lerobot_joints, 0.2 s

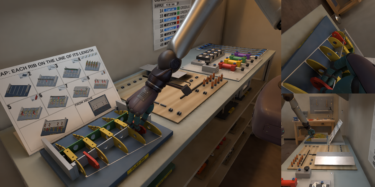R joints 18 53 45 115 -56 0 -31, 456 235 57, 27 -1 -96, 3 100 0, 9, tips 15 35 124, 24 58 125, 7 59 125, -10 43 56, -22 42 51. Torso joints 765. Base. Camera 76 590 444, 63 -62 -46, -72 -69 -7
{"j1.pos": 18.1, "j2.pos": 53.1, "j3.pos": 45.0, "j4.pos": 115.4, "j5.pos": -56.1, "j6.pos": -0.2, "j7.pos": -31.0, "grip.pos": 9, "thumb_x.pos": 15.1, "thumb_y.pos": 34.8, "thumb_z.pos": 124.3, "index_x.pos": 24.0, "index_y.pos": 58.0, "index_z.pos": 125.2, "middle_x.pos": 6.5, "middle_y.pos": 58.7, "middle_z.pos": 125.0, "ring_x.pos": -10.3, "ring_y.pos": 43.0, "ring_z.pos": 55.5, "little_x.pos": -22.0, "little_y.pos": 42.3, "little_z.pos": 50.6, "t1.pos": 764.5, "forward.pos": 0.0, "left.pos": 0.0, "turn_left.pos": 0.0}

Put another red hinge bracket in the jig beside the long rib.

{"j1.pos": 21.0, "j2.pos": 52.4, "j3.pos": 49.0, "j4.pos": 115.9, "j5.pos": -56.0, "j6.pos": 2.8, "j7.pos": -31.1, "grip.pos": 14, "thumb_x.pos": 15.1, "thumb_y.pos": 32.9, "thumb_z.pos": 124.3, "index_x.pos": 24.0, "index_y.pos": 60.6, "index_z.pos": 125.2, "middle_x.pos": 6.5, "middle_y.pos": 61.2, "middle_z.pos": 124.9, "ring_x.pos": -10.7, "ring_y.pos": 42.5, "ring_z.pos": 56.0, "little_x.pos": -21.6, "little_y.pos": 42.2, "little_z.pos": 50.6, "t1.pos": 764.5, "forward.pos": 0.1, "left.pos": 0.1, "turn_left.pos": 0.0}
